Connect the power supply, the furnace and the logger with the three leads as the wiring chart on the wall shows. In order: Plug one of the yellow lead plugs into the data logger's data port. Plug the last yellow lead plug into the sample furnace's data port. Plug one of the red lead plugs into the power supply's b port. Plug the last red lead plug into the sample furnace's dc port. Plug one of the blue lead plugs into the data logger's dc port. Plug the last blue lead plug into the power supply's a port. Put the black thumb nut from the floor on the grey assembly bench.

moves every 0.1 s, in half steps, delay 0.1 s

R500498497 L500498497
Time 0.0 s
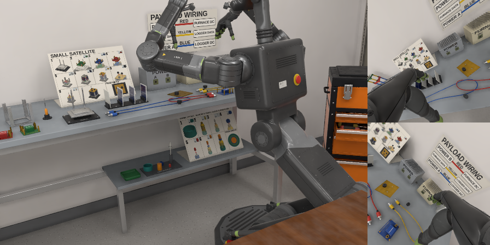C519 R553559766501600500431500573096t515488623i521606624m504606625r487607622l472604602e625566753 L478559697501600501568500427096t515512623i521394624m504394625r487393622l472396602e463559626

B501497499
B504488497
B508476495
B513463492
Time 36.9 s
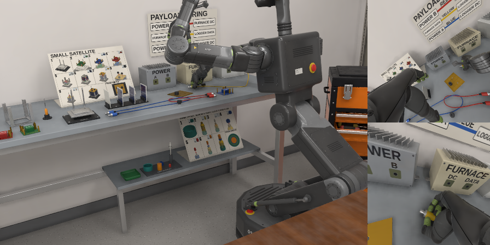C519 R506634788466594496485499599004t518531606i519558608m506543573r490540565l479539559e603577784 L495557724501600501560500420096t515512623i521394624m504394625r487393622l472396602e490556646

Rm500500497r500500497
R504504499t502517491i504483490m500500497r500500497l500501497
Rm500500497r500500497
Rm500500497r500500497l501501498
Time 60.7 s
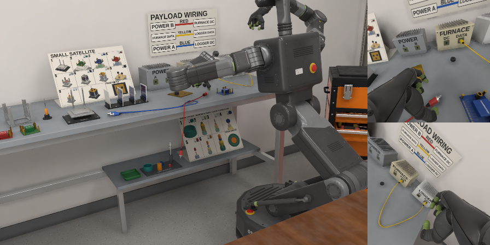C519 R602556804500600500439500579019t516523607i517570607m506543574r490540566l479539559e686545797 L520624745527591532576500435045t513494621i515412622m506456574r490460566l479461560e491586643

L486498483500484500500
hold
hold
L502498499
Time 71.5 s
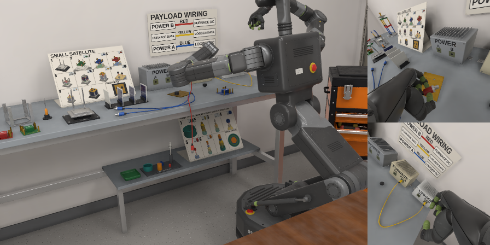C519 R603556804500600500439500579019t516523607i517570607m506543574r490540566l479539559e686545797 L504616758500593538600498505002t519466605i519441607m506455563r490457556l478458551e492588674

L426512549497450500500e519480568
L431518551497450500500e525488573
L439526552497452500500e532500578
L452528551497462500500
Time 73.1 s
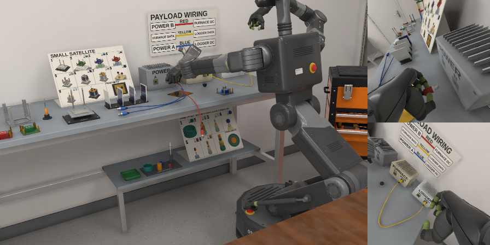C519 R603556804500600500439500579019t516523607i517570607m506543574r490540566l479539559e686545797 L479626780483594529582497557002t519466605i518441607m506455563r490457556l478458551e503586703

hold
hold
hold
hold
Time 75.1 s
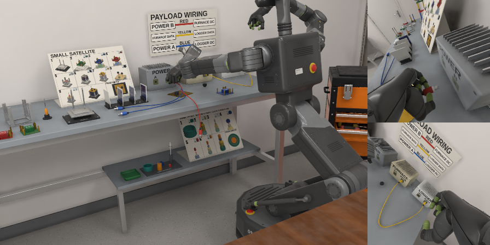C519 R603556804500600500439500579019t516523607i517570607m506543574r490540566l479539559e686545797 L479626780483594529582497557002t518466605i518441607m506455563r490457556l478458551e503586703

hold
hold
hold
hold
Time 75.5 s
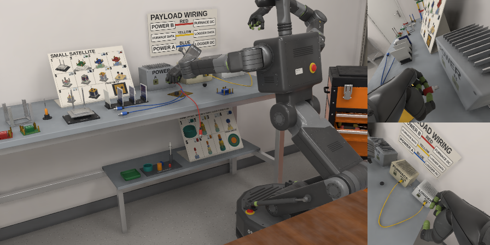C519 R603556804500600500439500579019t516523607i517570607m506543574r490540566l479539559e686545797 L479626780483594529582497557002t518466605i518441607m506455563r490457556l478458551e503586703

hold
hold
hold
hold
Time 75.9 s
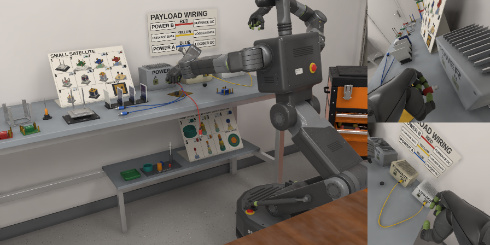C519 R603556804500600500439500579019t516523607i517570607m506543574r490540566l479539559e686545797 L479626780483594529582497557002t518466605i518441607m506455563r490457556l478458551e503586703

hold
hold
hold
hold
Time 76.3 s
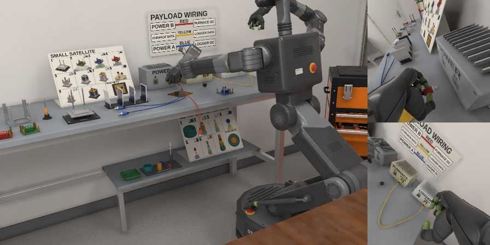C519 R603556804500600500439500579019t516523607i517570607m506543574r490540566l479539559e686545797 L479626780483594529582497557002t518466605i518441607m506455563r490457556l478458551e503586703

hold
hold
hold
hold
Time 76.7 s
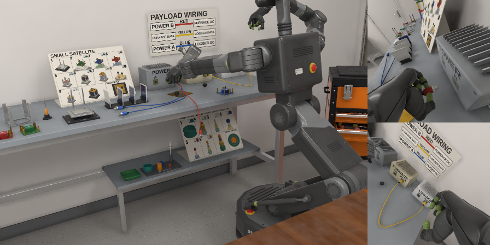C519 R603556804500600500439500579019t516523607i517570607m506543574r490540566l479539559e686545797 L479626780483594529582497557002t518466605i518441607m506455563r490457556l478458551e503586703

hold
Lt501485492i504517489
hold
hold
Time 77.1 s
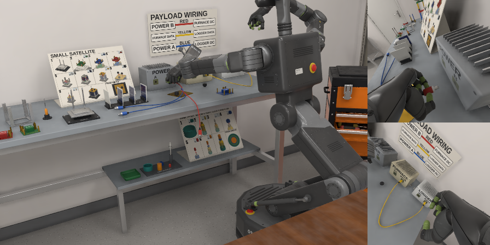C519 R603556804500600500439500579019t516523607i517570607m506543574r490540566l479539559e686545797 L479626780483594529582497557002t518466605i518441607m506455563r490457556l478458551e503586703

hold
hold
hold
hold
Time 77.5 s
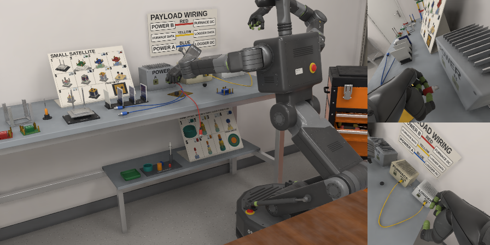C519 R603556804500600500439500579019t516523607i517570607m506543574r490540566l479539559e686545797 L479626780483594529582497557003t518466605i518441607m506455563r490457556l478458551e503586703

hold
hold
hold
hold
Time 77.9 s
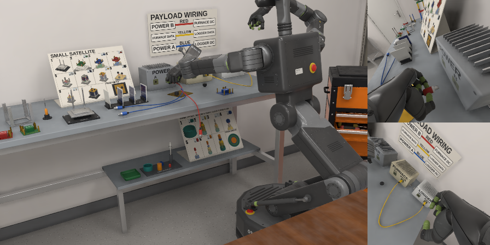C519 R603556804500600500439500579019t516523607i517570607m506543574r490540566l479539559e686545797 L479626780483594529582497557003t518466605i518441607m506455563r490457556l478458551e503586703

hold
L495498510504504502500
L488498520505508503500
L487500524505510503500
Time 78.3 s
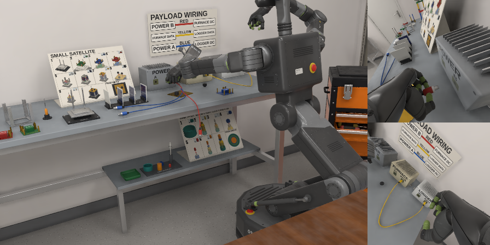C519 R603556804500600500439500579019t516523607i517570607m506543574r490540566l479539559e686545797 L479626781483594530583497556003t518466605i518441607m506455563r490457556l478458551e503586703

L488500523507512502500
L490500522508512504500
L488500520507510505500
L491500518
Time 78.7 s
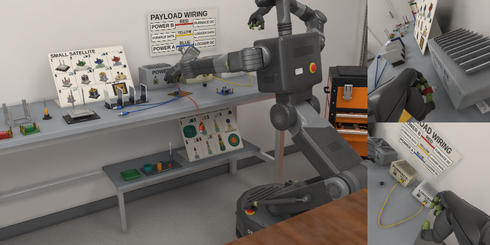C519 R603556804500600500439500579019t516523607i517570607m506543574r490540566l479539559e686545797 L476626787484592535587497550003t518466605i518441607m506455563r490457556l478458551e504586704

L492498515503502500500
L493496511
L493496511
L495498510
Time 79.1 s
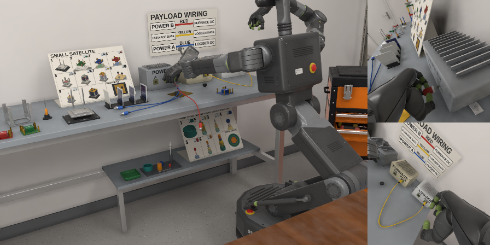C519 R603556804500600500439500579019t516523607i517570607m506543574r490540566l479539559e686545797 L474626790484591537588497547003t518466605i518441607m506455563r490457556l478458551e505586705

L495496507
hold
L500496503
hold
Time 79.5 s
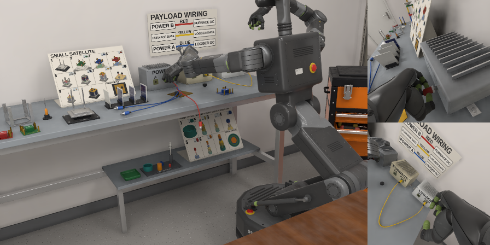C519 R603556804500600500439500579019t516523607i517570607m506543574r490540566l479539559e686545797 L473626791484591537588497548002t517466605i518441607m506455563r490457556l478458551e506586707

hold
L501498502
hold
hold
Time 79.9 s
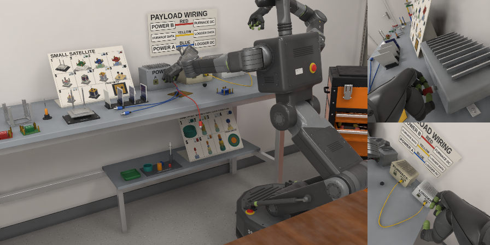C519 R603556804500600500439500579019t516523607i517570607m506543574r490540566l479539559e686545797 L473626792484591537588497548002t517466605i518441607m506455563r490457556l478458551e506586707

hold
hold
hold
hold
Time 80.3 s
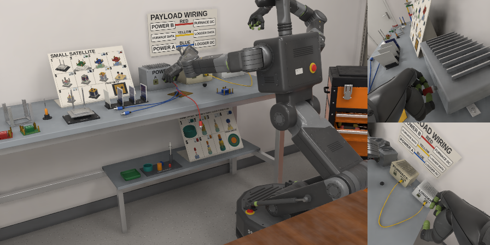C519 R603556804500600500439500579019t516523607i517570607m506543574r490540566l479539559e686545797 L473626792483591537588497548002t517466605i518441607m506455563r490457556l478458551e506586707

hold
hold
hold
hold
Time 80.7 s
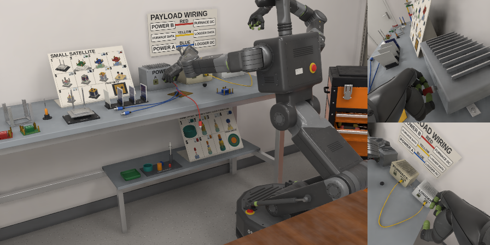C519 R603556804500600500439500579019t516523607i517570607m506543574r490540566l479539559e686545797 L473626792483591537588497548002t517466605i518441607m506455563r490457556l478458551e506586707

L500498506
L499498511t502485493
L499498514
L497498515
